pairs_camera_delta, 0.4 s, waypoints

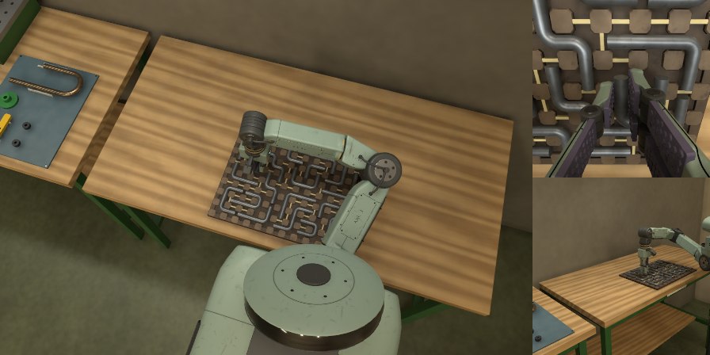R -27 -35 1408, 3 40 92, -95 -27 15, 13. Base. Camera 1332, -3 -39 -92

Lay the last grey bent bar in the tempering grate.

position x=-1 y=+4 z=+4 rotation rx=+0.1 ry=+0.0 rz=+0.0 grip=-13 | base forward=+0 left=+0 turn_left=+0.0
